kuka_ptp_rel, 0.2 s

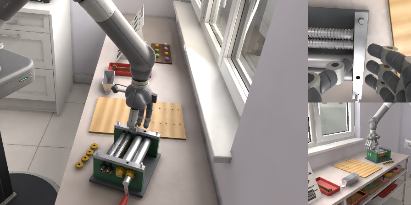R joints -12 40 18 103 -29 46 -72, 551 249 144, 0 2 -100, -16 99 2, 24, tips 0 -25 176, 30 22 178, 0 22 178, -30 22 178. Torso joints 779. Base. Camera 961 -597 858, -32 78 -54, 89 44 10

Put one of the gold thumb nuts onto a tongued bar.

PTP_REL {A1 0.28, A2 -2.97, A3 0.93, A4 0.43, A5 -0.96, A6 3.93, A7 -3.14}
GRIP(34.3)
SET_thumb({thumb_x 0.0, thumb_y 1.0, thumb_z 0.0})
SET_index({index_x 0.0, index_y 1.2, index_z 0.0})
SET_ring({ring_x 0.0, ring_y 1.1, ring_z 0.0})
